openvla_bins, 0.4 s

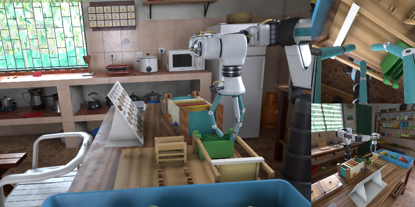R 250 107 785, 5 96 27, -6 -26 96, 39, tips 0 -26 199, 22 13 199, -22 13 199. Base. Camera 496, -4 -96 -26

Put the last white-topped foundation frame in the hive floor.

132 152 106 128 130 129 56 128 128 128 128 128 128 128 128 128 128 128 128
